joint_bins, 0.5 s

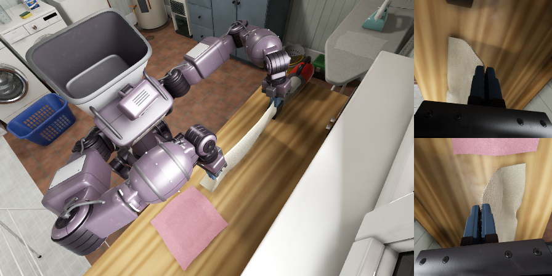R joints 147 55 -82 106 -76 90 -8, 664 -14 195, 19 0 -98, -98 0 -19, 3. L joints 141 103 -85 111 103 -91 129, 667 381 195, 19 -1 -98, 98 0 19, 3. Torso joints 78. Camera 879 -204 820, -43 37 -82, 76 64 -11

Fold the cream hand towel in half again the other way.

156 134 143 145 166 145 150 10 150 144 155 143 157 81 142 9 127
